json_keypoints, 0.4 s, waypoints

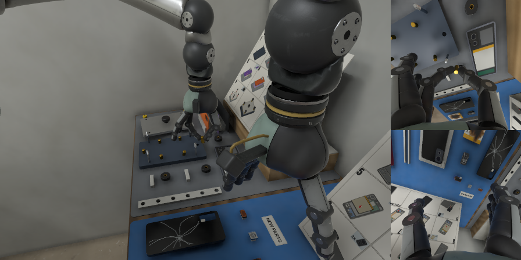R 398 -220 193, 0 0 -100, 0 100 0, 126, tips 0 -75 145, 23 74 147, 0 74 147, -23 74 147. L 512 117 93, 0 0 -100, 64 -77 0, 5, tips 0 13 145, 23 -79 144, 0 -9 147, -23 -79 145. Base. Camera 188 -349 464, 46 71 -53, 82 -57 -5
{"right": {"points": [398.5, -220.4, 312.8, 398.2, -293.3, 192.7, 398.2, -147.2, 193.0], "thumb": [0.0, -75.3, 145.1], "index": [23.0, 73.7, 146.7], "middle": [0.0, 73.7, 146.7], "ring": [-23.0, 73.7, 146.7]}, "left": {"points": [511.7, 117.7, 213.2, 519.3, 107.8, 93.3, 503.7, 126.8, 93.2], "thumb": [0.0, 12.9, 144.5], "index": [23.0, -79.5, 144.2], "middle": [0.0, -9.4, 146.6], "ring": [-23.0, -79.4, 144.5]}, "base": [0.0, 0.0, 0.000]}

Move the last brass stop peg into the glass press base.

{"right": {"points": [398.3, -220.1, 313.1, 398.2, -293.0, 193.0, 398.2, -146.9, 193.1], "index": [23.0, 73.6, 146.8], "middle": [0.0, 73.6, 146.8], "ring": [-23.0, 73.6, 146.8]}, "left": {"points": [533.2, 169.9, 169.1, 542.2, 165.7, 49.1, 524.0, 174.1, 49.1], "thumb": [0.0, 2.2, 139.6], "index": [23.0, -78.3, 145.2], "middle": [0.0, 7.6, 137.6], "ring": [-23.0, -78.5, 145.1]}, "base": [-0.2, 0.3, 0.000]}
